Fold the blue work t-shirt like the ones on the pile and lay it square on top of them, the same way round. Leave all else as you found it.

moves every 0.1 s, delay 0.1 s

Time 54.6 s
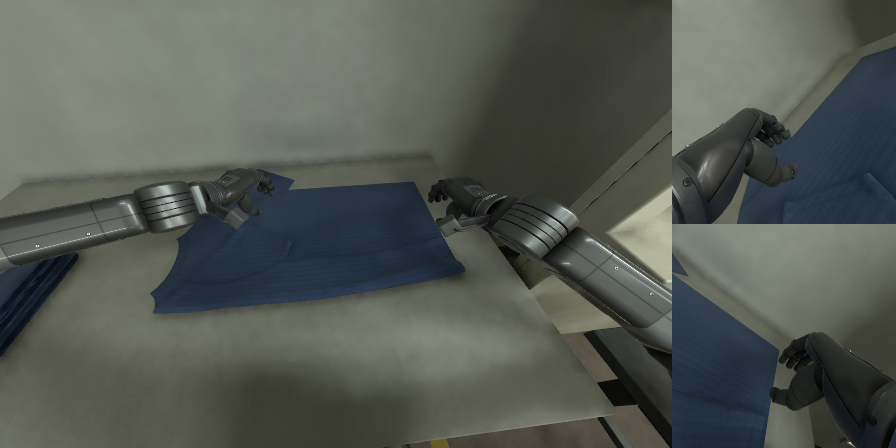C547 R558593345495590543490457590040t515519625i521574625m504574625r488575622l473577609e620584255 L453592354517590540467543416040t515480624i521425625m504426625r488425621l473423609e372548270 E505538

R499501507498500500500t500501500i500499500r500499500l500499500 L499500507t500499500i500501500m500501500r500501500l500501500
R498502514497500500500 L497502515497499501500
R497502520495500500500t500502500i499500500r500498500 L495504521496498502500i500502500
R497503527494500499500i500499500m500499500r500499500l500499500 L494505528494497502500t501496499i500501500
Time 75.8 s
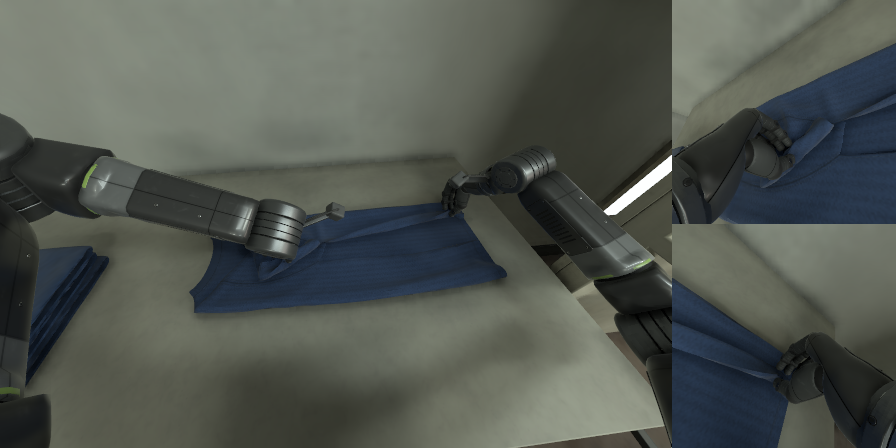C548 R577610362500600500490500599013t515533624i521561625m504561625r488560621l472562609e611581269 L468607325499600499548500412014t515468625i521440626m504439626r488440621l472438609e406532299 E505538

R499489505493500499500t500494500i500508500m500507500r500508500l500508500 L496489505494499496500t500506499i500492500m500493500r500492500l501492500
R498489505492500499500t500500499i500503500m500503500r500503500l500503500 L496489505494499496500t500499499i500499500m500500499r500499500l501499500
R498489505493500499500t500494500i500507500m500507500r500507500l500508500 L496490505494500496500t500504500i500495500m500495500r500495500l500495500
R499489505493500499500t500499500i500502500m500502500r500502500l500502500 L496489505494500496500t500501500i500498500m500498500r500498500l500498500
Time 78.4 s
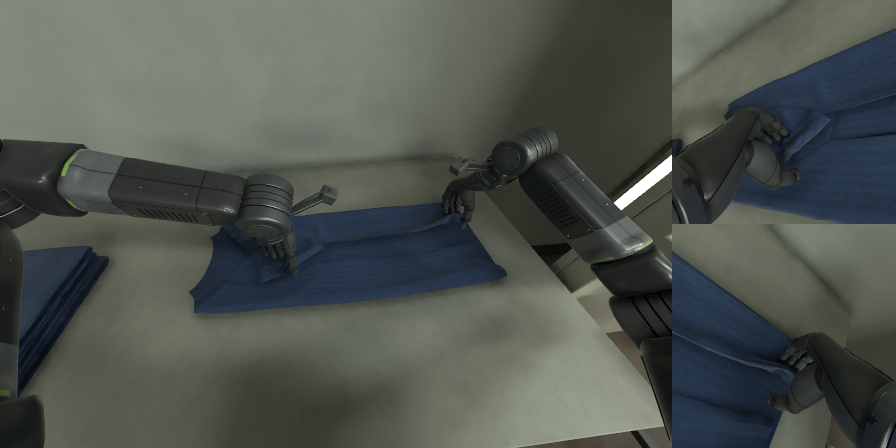C548 R576607352502597477490523597055t515512624i521582625m504582625r488582622l472585610e610577273 L471606319512597480547477415055t514488625i521418625m504418625r488417621l472416610e402533297 E505538

R501499487 L504499486
R500499487 L505499486
R500499487 L506499487
R500499487 L506499487
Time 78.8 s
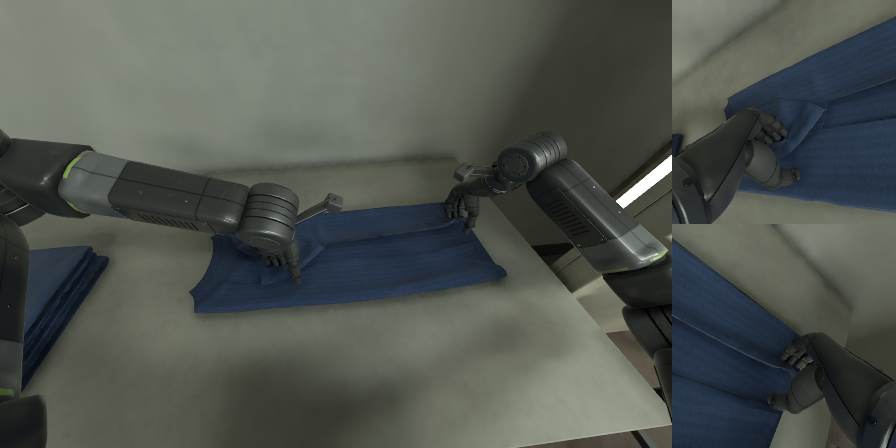C547 R577607347502597477490523597055t515512624i521582625m504582625r488582622l472585610e612578270 L474606314512597480548477415055t514488625i521418625m504418625r488417621l472416610e404532298 E505538

R501499488 L505499487
R501498488 L505500486
R501498488 L505500486
R501499488 L505499486e508497503
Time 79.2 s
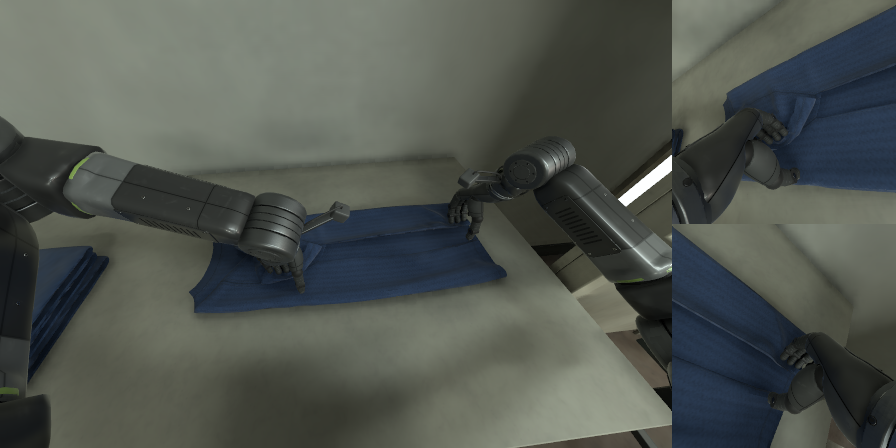C547 R577607343502597477490523597055t515512624i521582625m504582625r488582622l472585610e615578266 L476606309512597480548477415055t514488625i521418625m504418625r488417621l472416610e406532299 E505538

R501499488 L506499486e510494503
R500499488 L506500487e509498504
R500497490e506496494 L505498489e507499503
R493490497 L500490496e500495498
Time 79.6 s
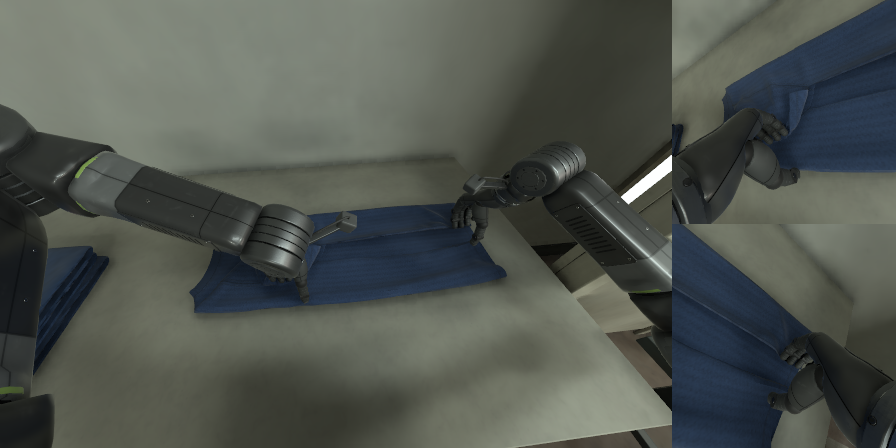C548 R577607338502597477490524597055t515512624i521582625m504582625r488582622l472585610e617578263 L478606304512597479548476415055t514488625i521418625m504418625r488417621l472416610e409531301 E505538

R487478505e492491514 L494480505
R481473509 L489475510
R480475510 L488475511
R480471511 L489472512
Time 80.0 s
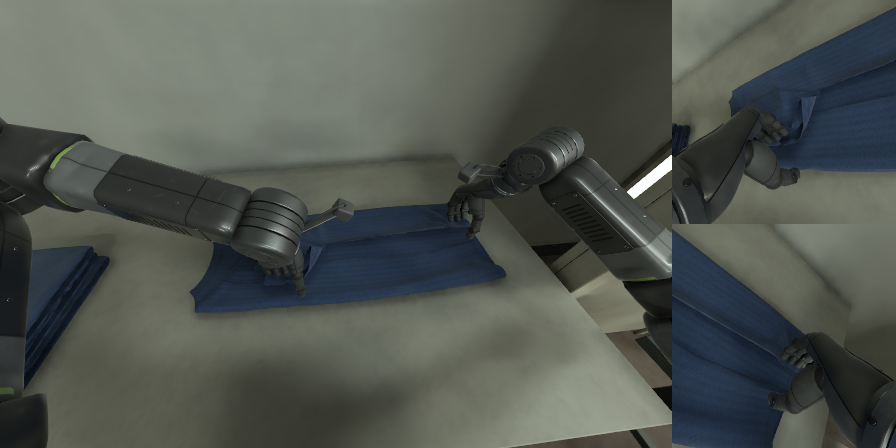C547 R573600341502597476490524597055t515512624i521582625m504582625r488582622l472585610e615576268 L476599306512597479548476415055t514488625i521418625m504418625r488417621l472416610e406529299 E505538

R482474509 L490475510
R488482505 L494483506e493493493
Le499495497
L500498499
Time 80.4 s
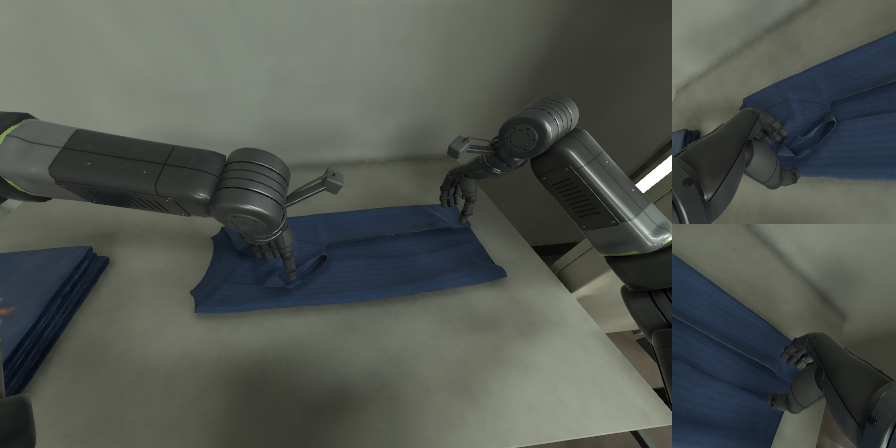C547 R567592344502597477490524597055t515512624i521582625m504582625r488582622l472585610e610572275 L473592310512597480548476415055t514488625i521418625m504418625r488417621l472416610e402526294 E505538

hold
hold
hold
hold
hold
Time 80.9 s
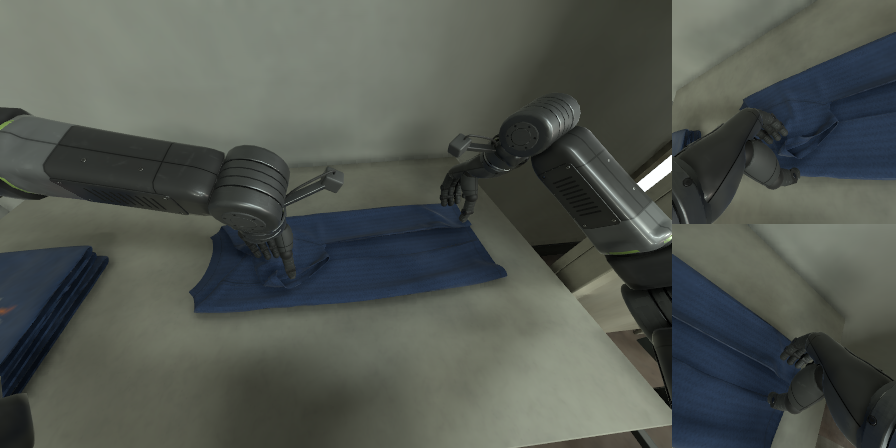C548 R567592344502597477490523597055t515512624i521582625m504582625r488582622l472585610e610572275 L473591310512597479547476415055t514488625i521418625m504418625r488417621l472416610e401524294 E505538

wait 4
L492503504498503499500
L485508508496505498500
L481513509495505498500
L483516507496505498500
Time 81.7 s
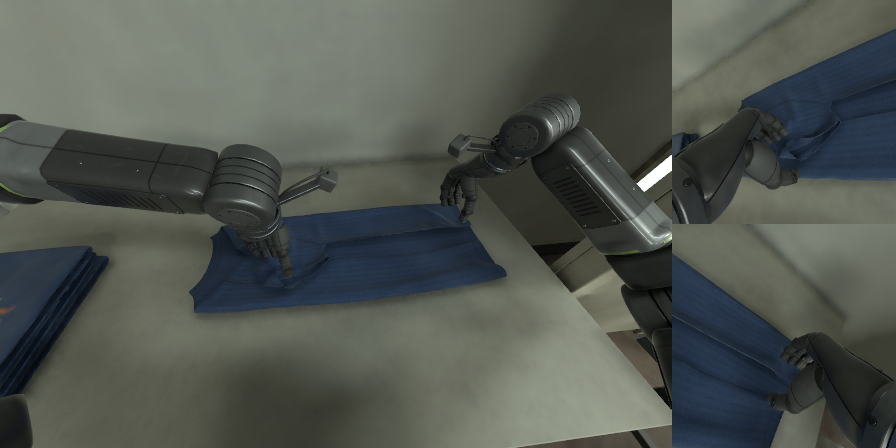C548 R567592344502597477490523597055t515512624i521582625m504582625r488582622l472585610e609572275 L469593312512596475544473414055t514488625i521418625m504418625r488417621l472416610e396528292 E505538

L488518505496505498500
L493520503496505498500
L496522502496505498500
L497521500496505498500
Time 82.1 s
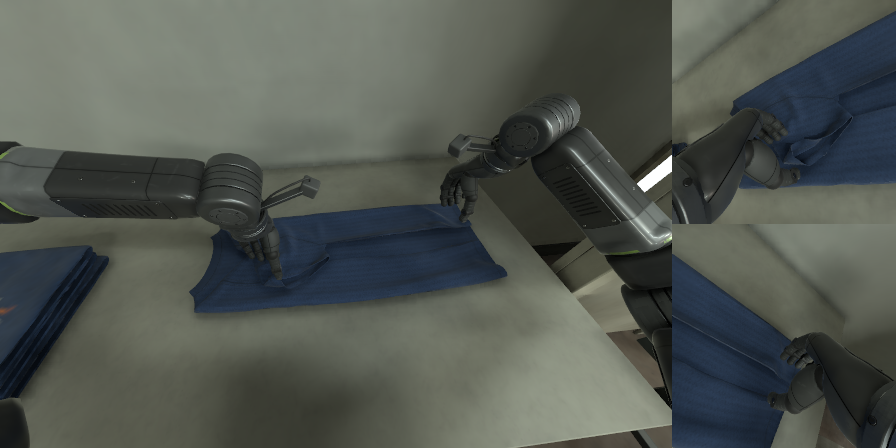C548 R567592344502597477490523597055t515512624i521582625m504582625r488582622l472585610e610572275 L465601314513594469537467413055t514488625i521418625m504418625r488417621l472416610e391534290 E505538

L499514495e498507500
L501505491499502499500
L502500488
L502499487500500500500
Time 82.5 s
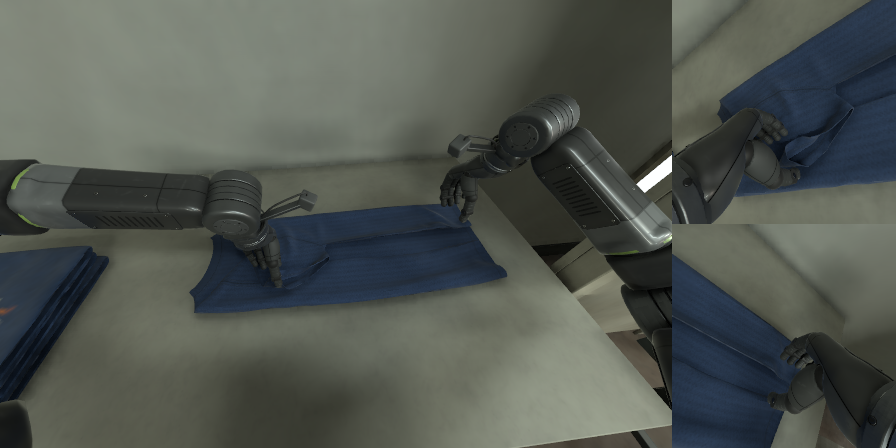C548 R567592344502597477490523597055t515512624i521582625m504582625r488582622l472585610e610572275 L465606312513593465533463413055t514488625i521418625m504418625r488417621l472416610e391536290 E505538

L502499487
L502499488
L502499488
L502499487
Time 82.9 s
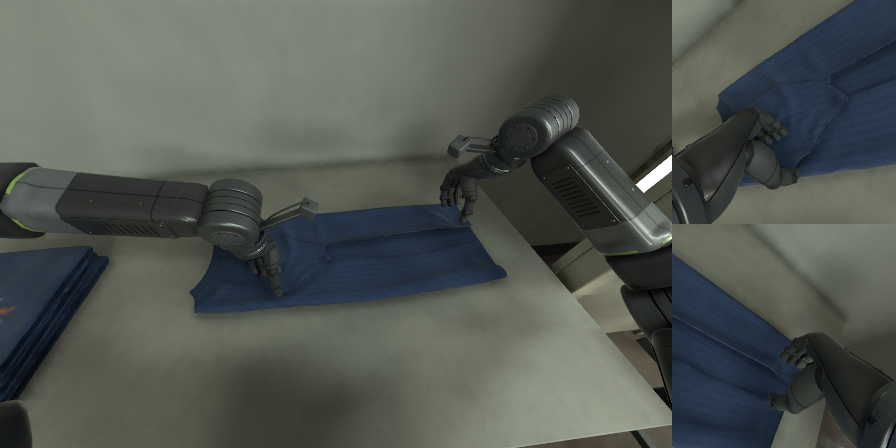C547 R567592344502597477490524597055t515512624i521582625m504582625r488582622l472585610e610572275 L466606308513593465533463413055t514488625i521418625m504418625r488417621l472416610e391536290 E505538

L502499487
L502499487
L502499487e503496501
L503499487
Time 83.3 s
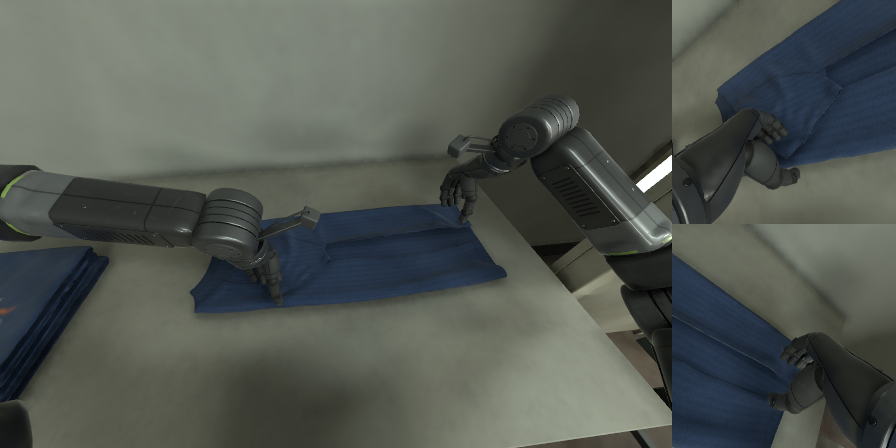C547 R567592344502597477490524597055t515512624i521582625m504582625r488582622l472585610e610572275 L467606303513593465533463413055t514488625i521418625m504418625r488417621l472416610e391536290 E505538

L503499487
L502499487
L501499488
L501499488
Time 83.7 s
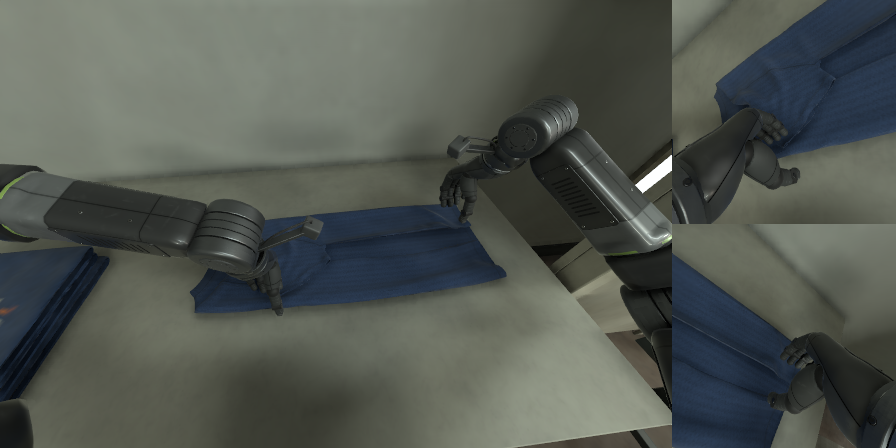C547 R567592344502597477490524597055t515512624i521582625m504582625r488582622l472585610e610572275 L468606299513593465533463413055t514488625i521418625m504418625r488417621l472416610e392535291 E505538

L501500488
L501498488
L498489493
L495478498
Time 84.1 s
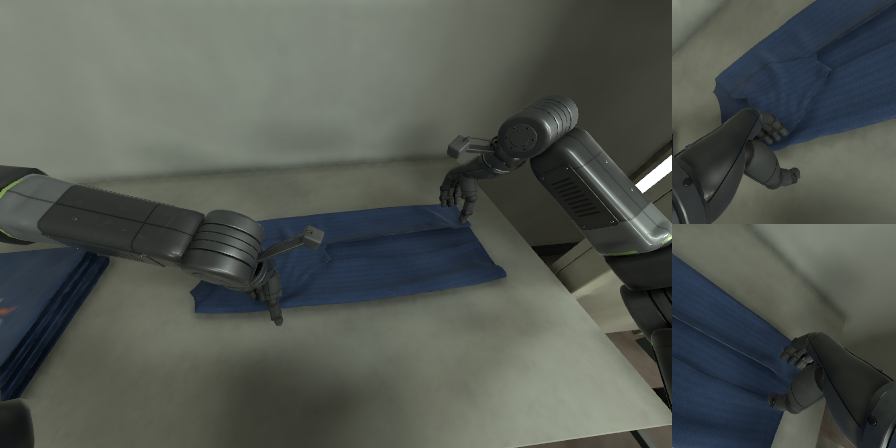C547 R567592344502597477490524597055t515512624i521582625m504582625r488582622l472585610e610572275 L468606294513593465533463413055t514488625i521418625m504418625r488417621l472416610e393535292 E505538

L492470502
L491469504
L491468505e489487485
L491470504e492488486
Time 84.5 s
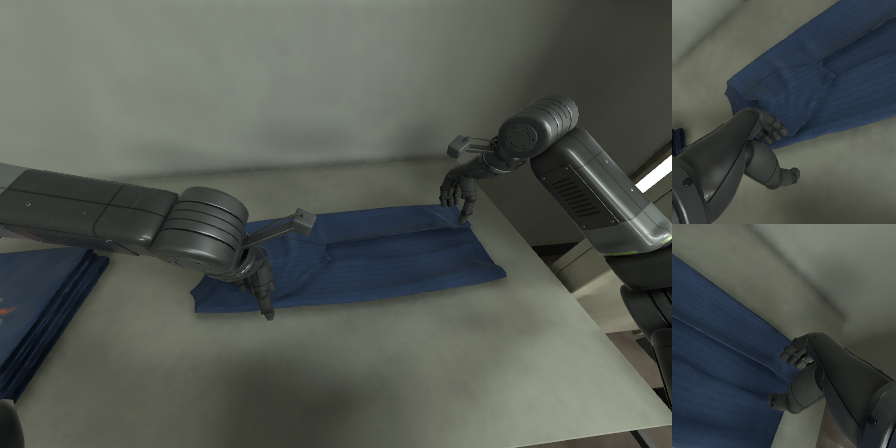C547 R567592344502597477490523597055t515512624i521582625m504582625r488582622l472585610e610572275 L466597295513593466533463413055t514488625i521418625m504418625r488417621l472416610e389531287 E505538

L494480502e494491490
hold
hold
hold
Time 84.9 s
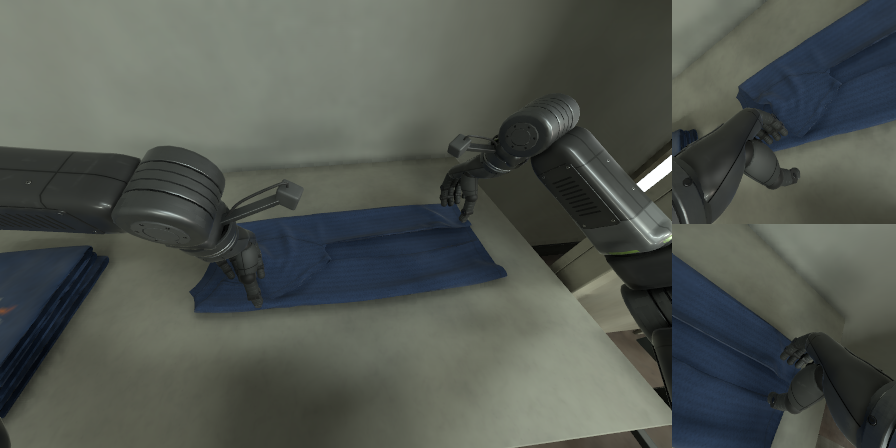C547 R567592344502597477490523597055t515512624i521582625m504582625r488582622l472585610e610572275 L463589296513593465533463413055t514488625i521418625m504418625r488417621l472416610e386527283 E505538

hold
hold
hold
L501499499
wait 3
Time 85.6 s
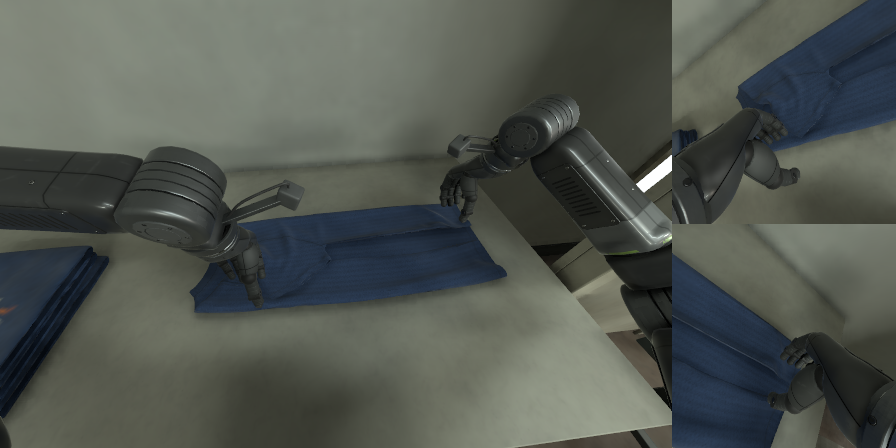C547 R567592344502597477490524597055t515512624i521582625m504582625r488582622l472585610e610572275 L464589296513593465533463413055t514488625i521418625m504418625r488417621l472416610e387527283 E505538

B500500501
B500501508
B499502520
B498504535
B498506548
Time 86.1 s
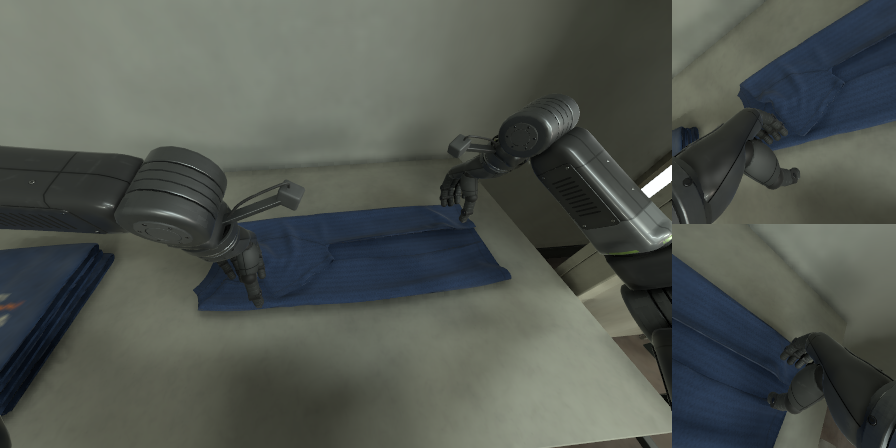C548 R567592344502597477490524597055t515512624i521582625m504582625r488582622l472585610e608572277 L463589296513593465533463413055t514488625i521418625m504418625r488417621l472416610e385527281 E505538

L498499499 B498507559
B498507567
B497508573
B497508576
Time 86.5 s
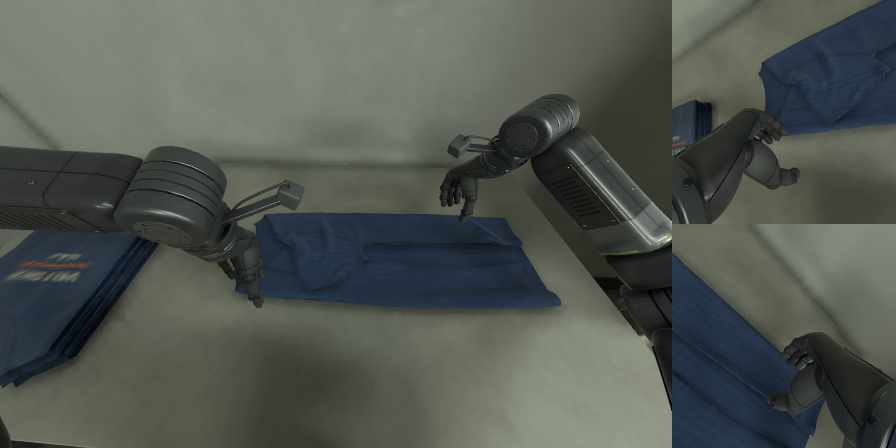C548 R567592344502597477490524597055t515512624i521582625m504582625r488582622l472585610e610572275 L464589296513593465533463413055t514488625i521418625m504418625r488417621l472416610e387527283 E505538

B497508574
B497508571
B497507563
B498506553
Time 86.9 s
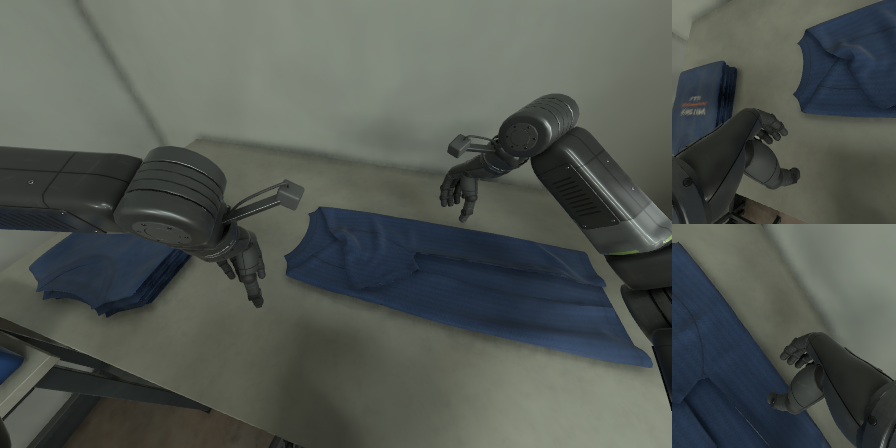C548 R567592344502597476490524597055t515512624i521582625m504582625r488582622l472585610e608572277 L464589296513593465533463413055t514488625i521418625m504418625r488417621l472416610e385527281 E505538

B498505540
B499503527
B500501514
hold
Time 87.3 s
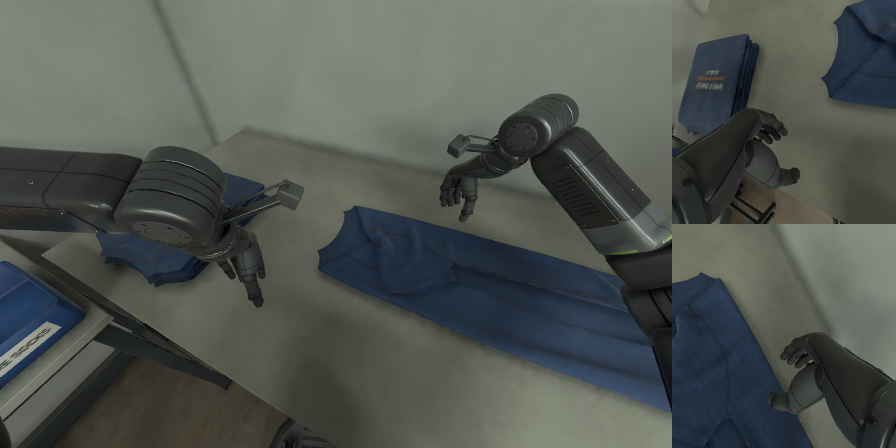C547 R567592344502597476490524597055t515512624i521582625m504582625r488582622l472585610e610572276 L464589296513593465533463413055t514488625i521418625m504418625r488417621l472416610e387527283 E505538

hold
hold
hold
hold
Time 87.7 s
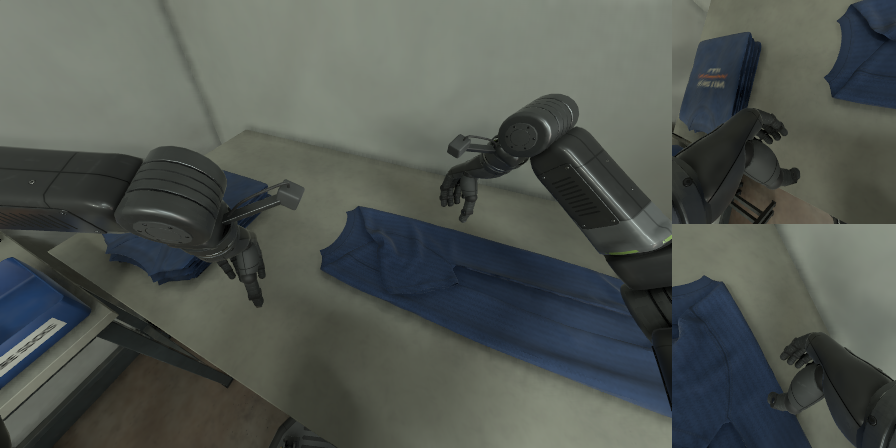C547 R567592344502597477490524597055t515512624i521582625m504582625r488582622l472585610e610572275 L463589296513593465533463413055t514488625i521418625m504418625r488417621l472416610e387527283 E505538

hold
R486498494505498501500t500502500i500498500m500498500r500498500 L498498502501505499500i500501500m500501500r500501500
R472496490510496502500t501505500m500499500r500497500l500496500 L495496504502511498500
R464496488513495503500t500502500i500498500m500498500r500498500l500499500 L493495506502514498500
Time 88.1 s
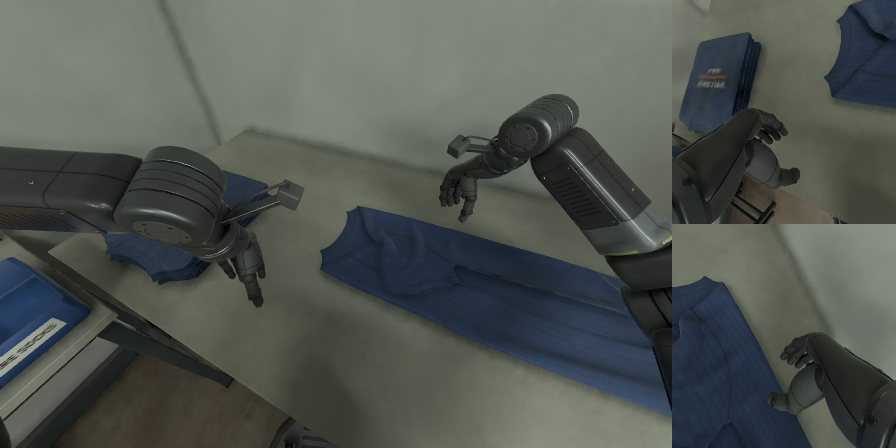C548 R565592344502598478489522597054t515512624i521581625m504581625r488582622l472585610e610572275 L463589296512593465531463412055t514488625i521418625m504418625r488418621l472416610e386528283 E505538

R463496488514495503500t500506500i500497500m500498500r500497500l500496500 L493495506502515498500t501499500r500501500l500501500
R463498489514495503500t501516498i500491499m500495499r500497500 L494496507502514498500i500501500m500501500
R464499489513494504500t500503500i500496500m500496500r500496500l500497500 L494496507502514498500r500501500
R465501489513494504500t500504500i500496500m500497500l500497500 L495496507502514497500t500495500i500503500m500501500
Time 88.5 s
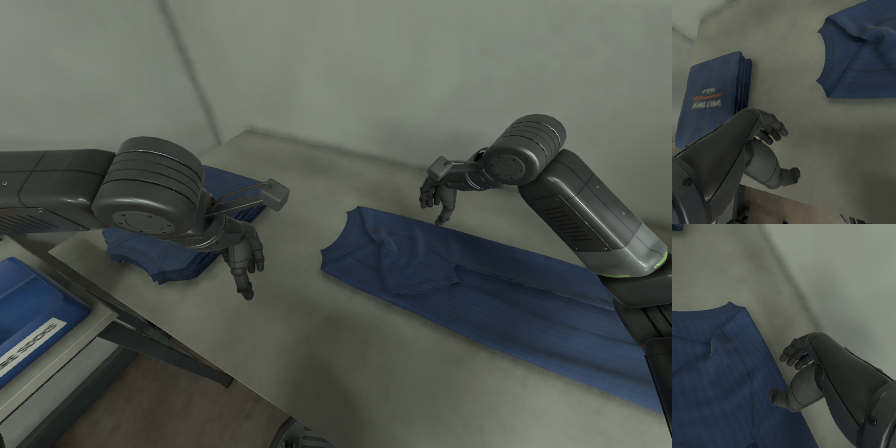C547 R551591341499600497482503598042t515520624i521576625m504578625r488578622l472580610e610577274 L461587299508594466512465407053t515487625i521419625m504419625r488419621l472417610e381531279 E505538

R465502488513495503500t499495501i500500501r500498500l500499500 L495496507502514497500t500499500i500501500m500501500r500501500
R465503487513495503500t500501500i500499500r500498500l500497500 L495495508503514498500l500501500
R466504487513495503500t500499500i500499500m500498500r500497500l500499500 L495495508503514498500t500501500m500501500r500501500
R467508488513494504500t500502500i500498500m500499500r500497500l500497500 L496495508502514498500
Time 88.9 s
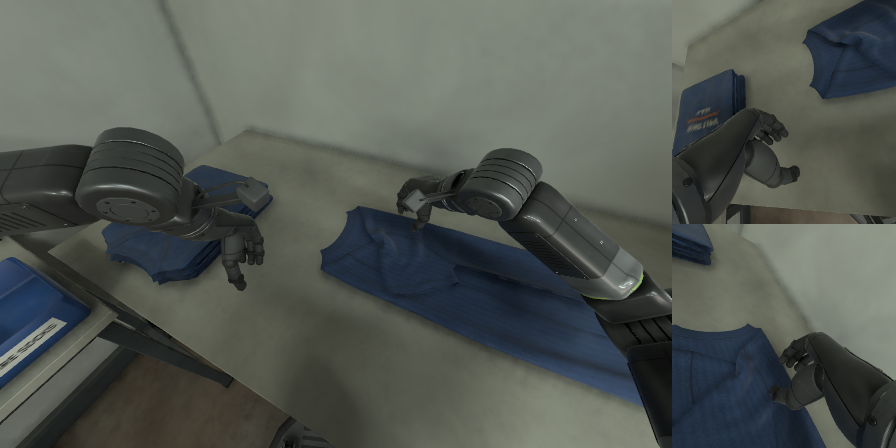C547 R537592337494599514475485596038t515522624i521573626m504575625r488575622l472578610e607583273 L459586302505594467493467406050t515485625i521421625m504420625r488420621l472418610e377534275 E505538

R469512489513495503500t500507499i500496499m500499500r500497500l500497500 L496496508502514498500t500499500i500501500r500501500
R472519491510496503500t500499500i500499500 L497496509502514498500m500501500
R476525492507497502500t500505499i500497500m500498500e492520493 L497496508502515498500r500501500l500501500
R484531494t500497500i500501500m500497500e495518490 L497496508502514497500
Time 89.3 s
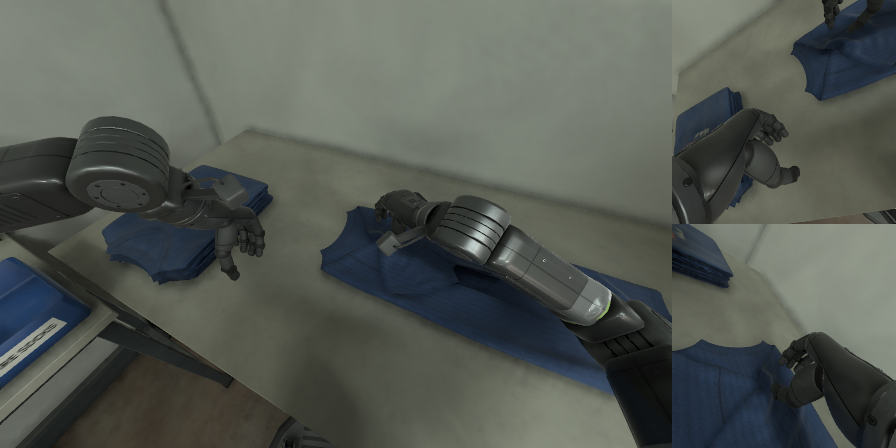C547 R525596334489595530470468590031t515526624i521570625m504574625r488572622l472574610e604591271 L457584306501595469474470408049t515485625i521421625m504421625r488420621l472418610e375537272 E505538

R492532497i500501500e498516489 L497496508502514497500r500501500
R497522505t500496501 L498496509503514498500t500499500i500501500m500501500
R499508513 L499497509503514498500t500500499r500501500e500501498
R499500516 L500497510502514498500t500495500i500503500m500501500l500501500
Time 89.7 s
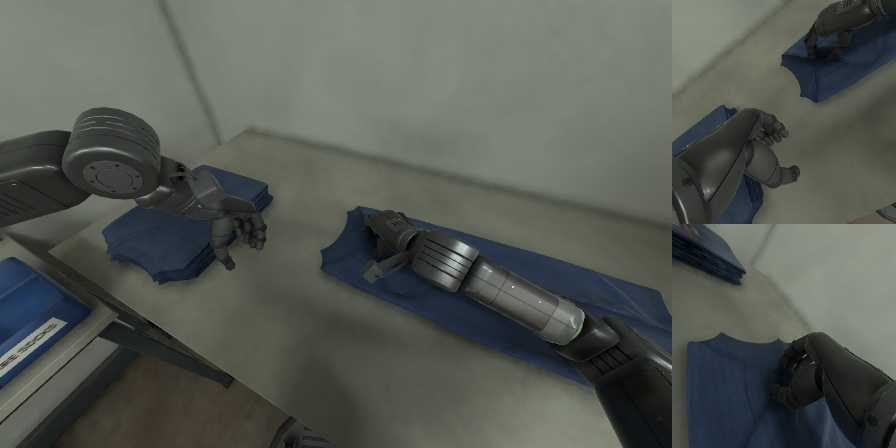C547 R520608334488594532469465589033t515523624i521571625m504571625r488572622l472574610e602597268 L456583310499596472455474415048t515485625i521422625m504422625r488421622l472419610e373539271 E505538

R499499517 L500497509502514498500t500499500i500501500r500501500
R499499516 L501497508502514498500m500501500
R500498516501500500500 L501498508502514497500r500501500l500501500
R501499516 L502499508502514497500
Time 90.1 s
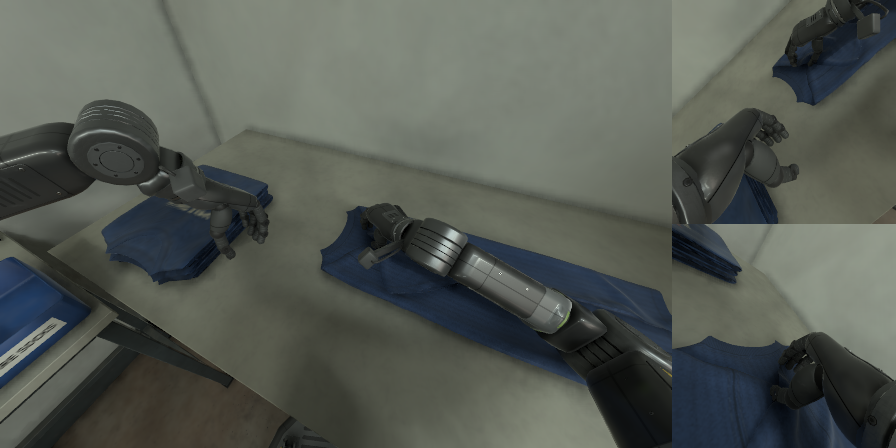C548 R519608340488594532469466589034t515522625i521571625m504571625r488572622l472574610e600596271 L455582314496597475439478424045t515483624i521423626m504423625r488422622l472420610e374539271 E505538

R501499517 L503499509502514498500t500499500i500501500
R500499517 L504499509502514498500t500499500m500501500
R500498517 L504500509502514498500r500501500
R499498517 L505500508502514498500l500501500
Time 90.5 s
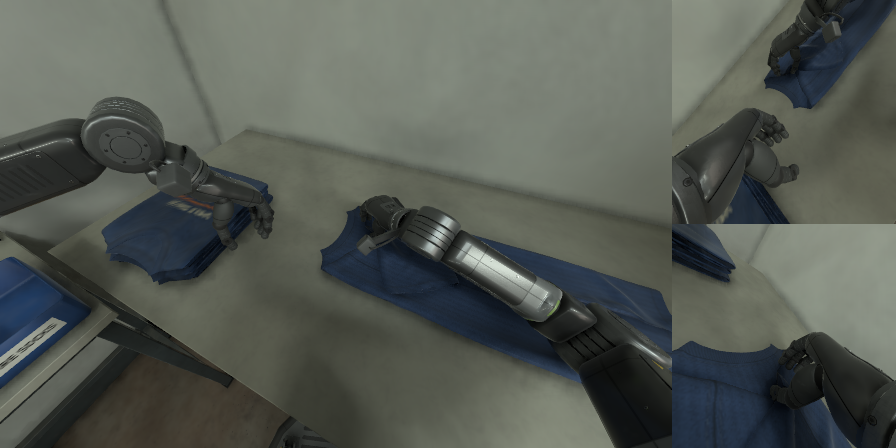C548 R519608347488594533469465588034t515522625i521571625m504571625r488572622l472574610e598595273 L456583318495597478425482437044t515483624i521424626m504423625r488423622l472421610e375540273 E505538

R499498517 L505500508503514498500i500501500r500501500
R499498517 L506500508503514498500t500499500m500501500
R500498516 L507500507502514498500t499500500m499500500r500501500e506501509
R500499516 L508500506502514498500t500495500i500503500m500501500l500501500e506500509
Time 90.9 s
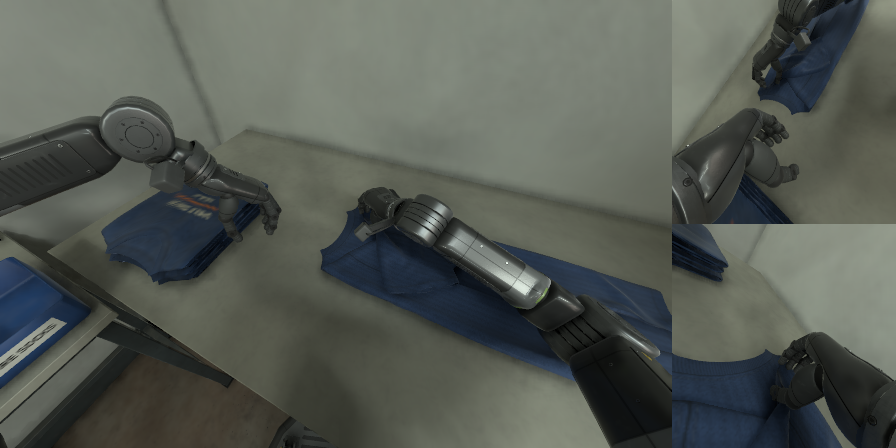C548 R519608354488594533469465588034t515522625i521571625m504571625r488572622l472574610e595594276 L458583322494598482413486452043t515482624i521425626m504424625r488424622l472421610e377542276 E505538

R500499516e495494507 L508501505502515497500t500499500i500501500r500501500e507500510
R500500516 L509502504502515497500m500501500l500501500
R500499516 L509501504502514498500t500501500m500501500r500501500l500501500
R499501516 L510503504502514498500
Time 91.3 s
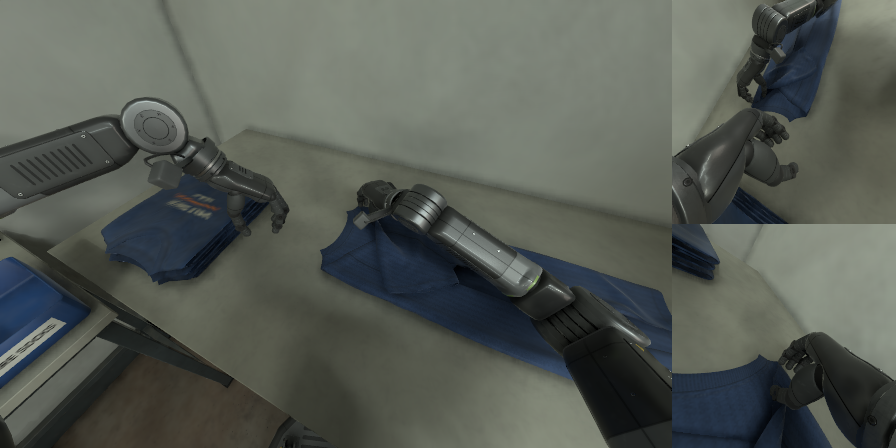C548 R518608361488594533469465588034t515522625i521571625m504571625r488572622l472574610e593592279 L461584324494599486405490470040t515480624i521426626m504425625r488425622l472422610e379542279 E505538

R499499517 L510503503502514498500t500499500i500501500r500501500
R499498517 L509503502502514498500m500501500l500501500
R499498516 L509502501502514498500r500501500
R499499516 L510502500503514498500m500501500l500501500
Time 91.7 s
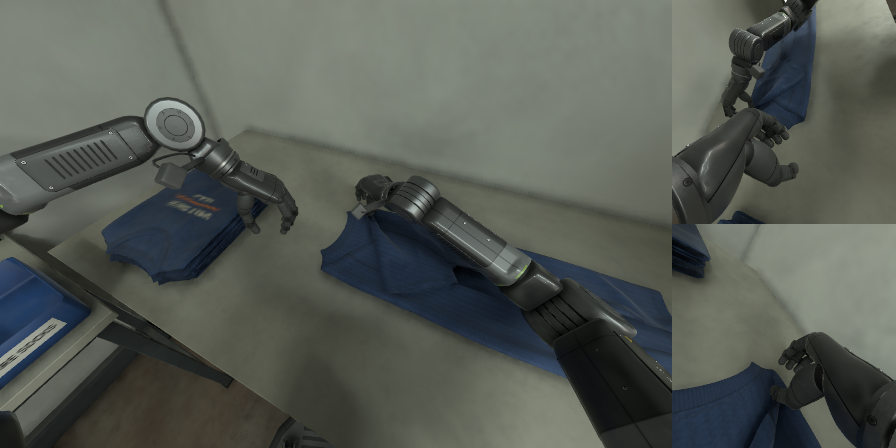C548 R518608369488594533469465588034t515522625i521571625m504571625r488572622l472574610e589591282 L465586326494599490401494491039t515480624i521427625m504426625r488426622l472423610e384544285 E505538

R500498515500499500500 L510502500502514498500t500499500i500501500r500501500l500501500
R500495510499495499500 L510503500502514498500m500501500
R501491504497490497500 L510502501502514498500m499500500r499501500l500501500
R501488500496487496500 L511503499502515497500t500499500m500501500e512502511
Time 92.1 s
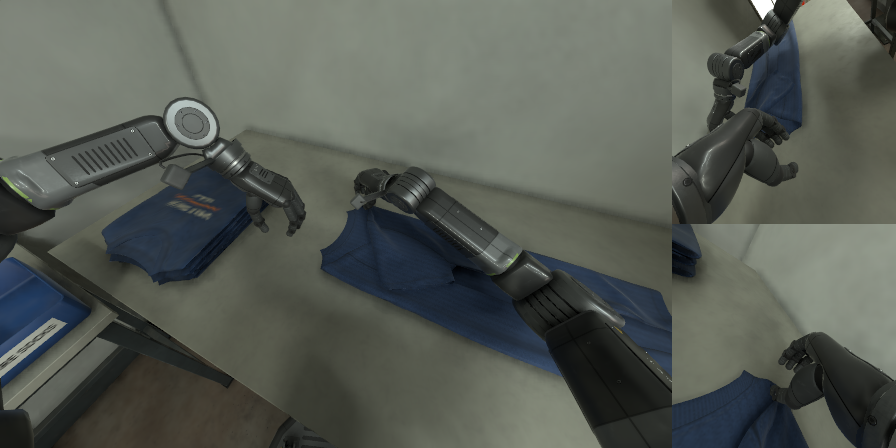C548 R517608374488594532467466588034t515522625i521571625m504571625r488572622l472574610e587589284 L468587327496600494400496508037t515479624i521427625m504427625r488426622l472424610e386545287 E505538

R502487498495487496500 L510502498502515497500m501500500r500501500l500501500
R501487498495487496500 L510502498502514498500t500499500i500501500m500501500
R501488499495486496500 L510503498502513498500r500501500l500501500
R500488499495486496500 L511503498502513498500t500495499i500503500m500501500
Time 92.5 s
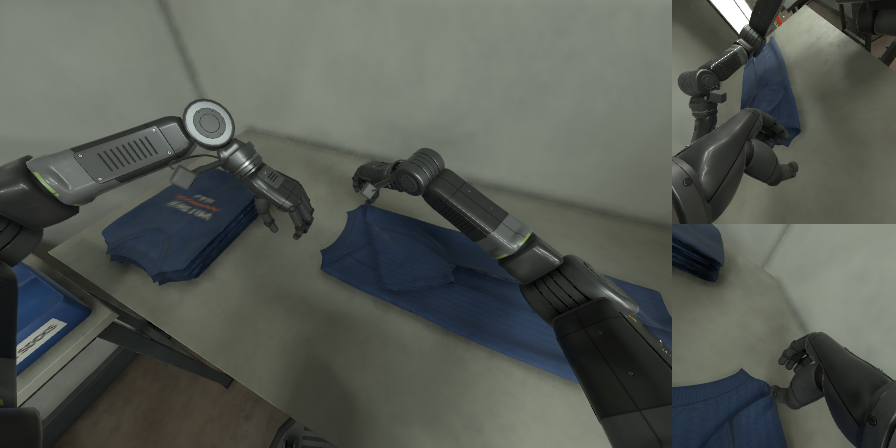C547 R518604374488597523450474583034t515522625i521571625m504571625r488572622l472574610e588582287 L472588327498600497404499527036t515479624i521428625m504428625r488427622l472425610e390547291 E505538

R500488499495486496500 L511503498502512498500t500499500i500501500
R500487498495487496500 L511502498
R500488498495487496500 L510503497i500499500
R501488497495486496500 L509503497
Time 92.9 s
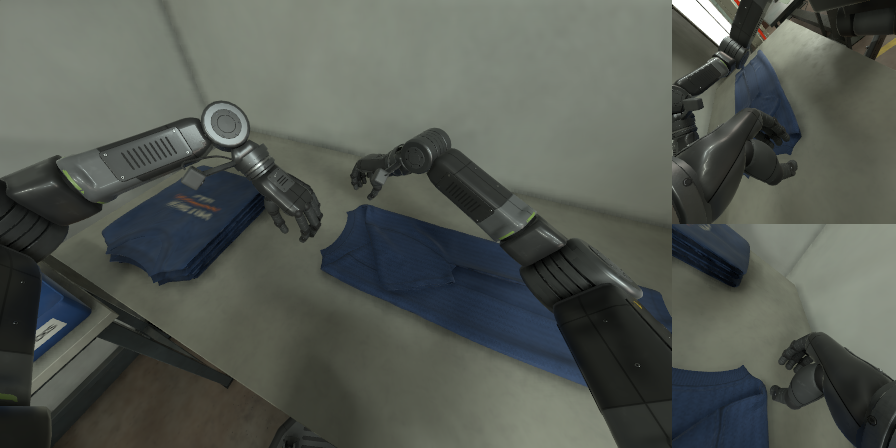C547 R517600373490598515434483573034t515522625i521571625m504571625r488572622l472574610e585576290 L476590326500600499409501542033t515477624i521430625m504428625r487428622l472426610e394548294 E505538

R500488496496486496500 L509504497
R500489495496486496500 L510503497
R500491494495487495500 L510503496
R501491493495487495500 L510503496
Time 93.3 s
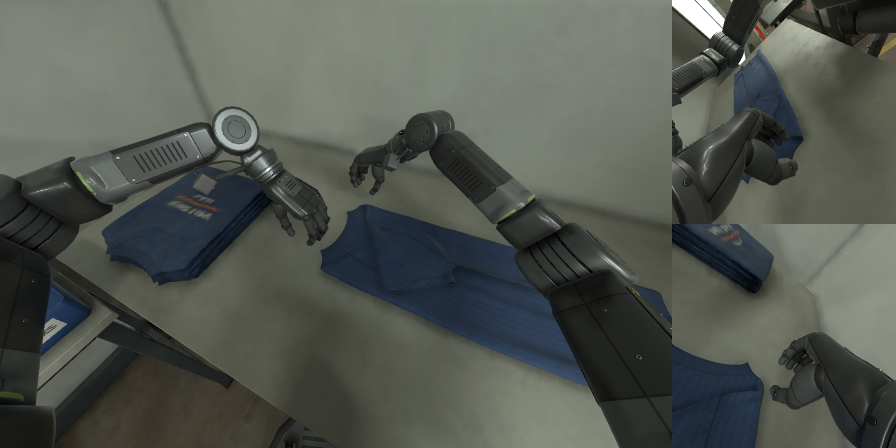C547 R517596372494600506419492558034t515522625i521571625m504571625r488572622l472574610e580569294 L480592325500600499409501542034t515477624i521429625m504428625r487428622l472426610e397549296 E505538

R501492492495488496500 L509503496
R501494494497492498500 L506502497e504498503
hold
R501499499500499500500
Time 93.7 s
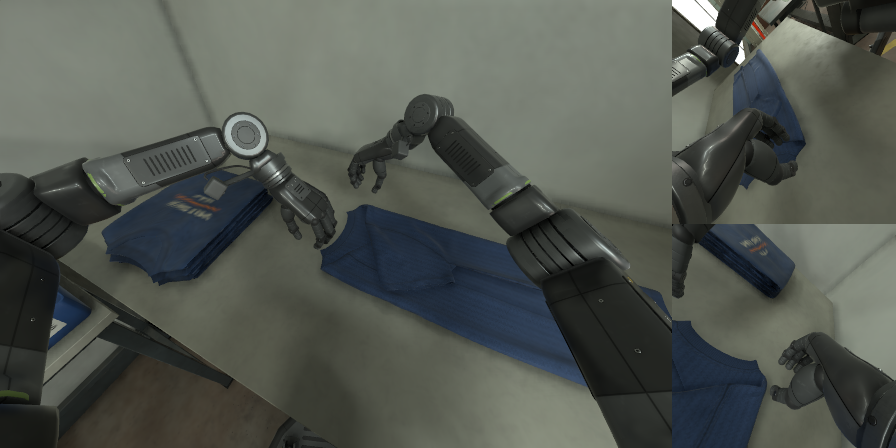C548 R518593369499600500412499547034t515522625i521571625m504571625r488572622l472574610e578566296 L483593324500600499409500542034t515477624i521429625m504428625r487428622l472426610e398549297 E505538

hold
R500499499
hold
R500502497 L505501497
R500509492 L513505494500501500500
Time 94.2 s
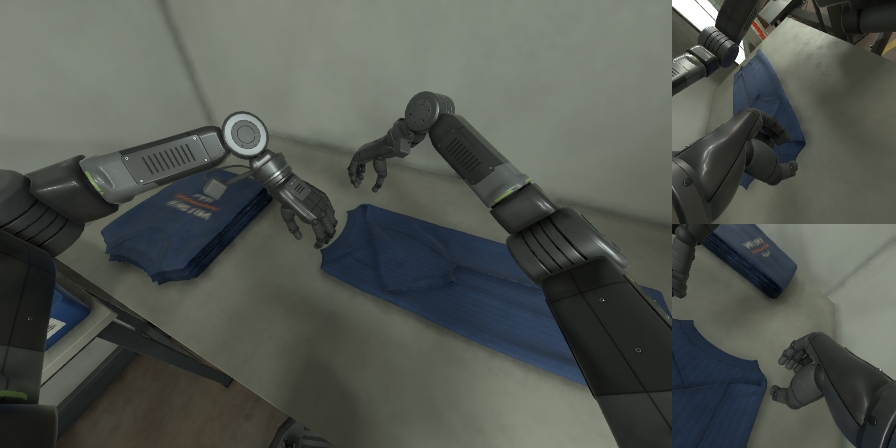C548 R518593369499600500411499546034t515522625i521571625m504571625r488572622l472574610e577566296 L483593324500600499409501542034t515477624i521429625m504428625r487428622l472426610e397549297 E505538

R500515490500499500500e508508496 L520510491
R501518491 L522514490
R501517493500499499500 L519516491
R500518493500499500500 L517519493
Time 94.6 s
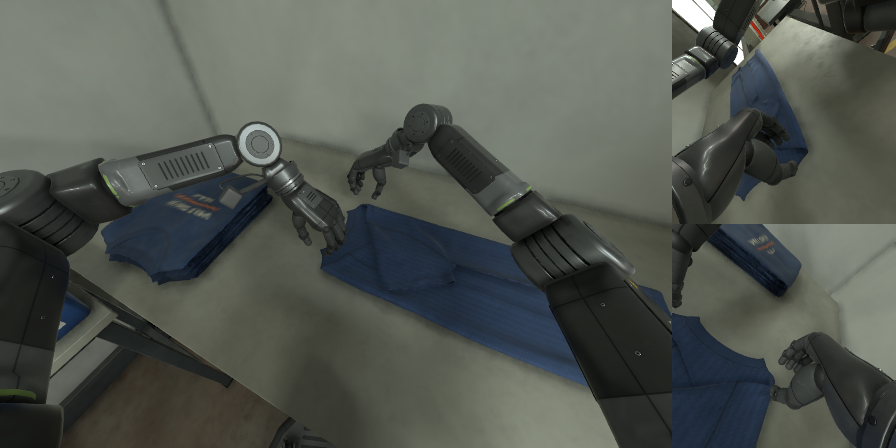C548 R517598367499600500411499546034t515522625i521571625m504571625r488572622l472574610e580569294 L489596322500600499409501542034t515477624i521429625m504428625r487428622l472426610e401550299 E505538

R500518495500498500500 L513521495
R501519496 L509523496e507509504
R500514498 L505519498
L502510499
